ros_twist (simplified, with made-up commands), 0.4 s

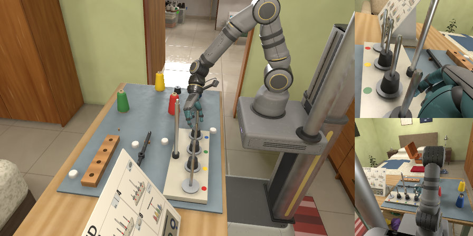R 367 145 103, -36 32 -88, 66 75 0, 30, tips 13 10 105, 13 69 105, 6 36 62. Base. Camera 373 889 662, 7 -80 -59, -99 -11 3

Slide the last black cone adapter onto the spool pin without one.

twist: {linear: {x: 0.057, y: -0.208, z: 0.107}, angular: {x: -0.01, y: -0.01, z: -0.45}}
gripper: {position: 0.031}
thumb: {thumb_x: 0.000, thumb_y: 0.000, thumb_z: 0.000}
index: {index_x: 0.000, index_y: 0.000, index_z: 0.000}
middle: {middle_x: 0.000, middle_y: 0.000, middle_z: 0.000}
cmd_vel: {linear: {x: 0.000, y: 0.000}, angular: {z: 0.000}}
